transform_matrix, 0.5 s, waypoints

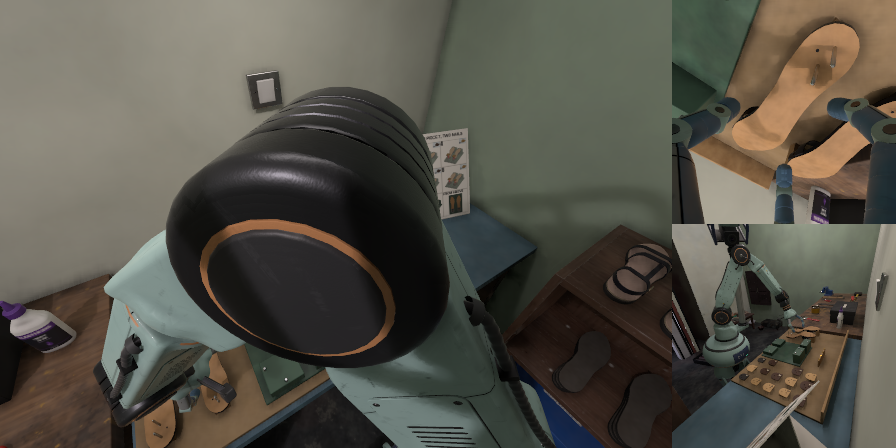R 374 288 96, 44 -5 -90, -8 99 -9, 90, tips 0 -53 147, 46 27 147, -46 27 147. Base. Camera 43 167 676, 63 -38 -68, -52 -86 0
matrix: -0.894 -0.081 0.440 0.374 -0.112 0.993 -0.045 0.288 -0.433 -0.090 -0.897 0.096; gripper: 0.090; thumb: 0.000 -0.053 0.147; index: 0.046 0.027 0.147; middle: -0.046 0.027 0.147
base: 0.000 0.000 0.000

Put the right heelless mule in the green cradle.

matrix: -0.894 -0.081 0.441 0.400 -0.112 0.993 -0.045 0.293 -0.434 -0.090 -0.896 0.050; thumb: 0.000 -0.054 0.147
